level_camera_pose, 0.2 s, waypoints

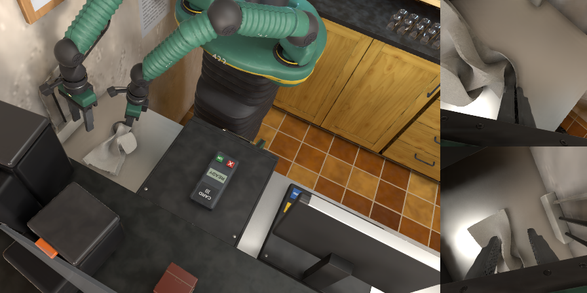R -330 913 639, -6 99 -12, -80 3 60, 50. L -215 1040 740, -25 97 0, 0 0 100, 2. Base. Camera 1966, 10 84 53, 99 -11 0
R417728410494599488420503560050 L446760435475597500500500600002 B500500500

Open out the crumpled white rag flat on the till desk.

L447759436475597500500500600000
